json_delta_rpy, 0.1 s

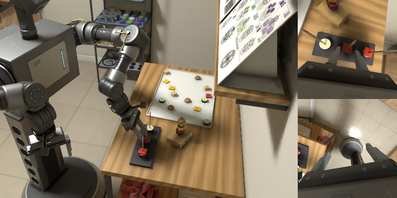R 403 -309 223, 0 0 -100, -57 -82 0, 110. L 555 80 82, 52 15 -84, 28 -96 0, 44. Base. Camera 1005 -741 1053, -35 69 -63, 88 48 3

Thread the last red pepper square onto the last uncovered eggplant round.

{"left": {"position": {"x": -11.5, "y": 9.7, "z": 5.2}, "rotation": {"roll": -0.2, "pitch": 0.0, "yaw": 0.5}}}
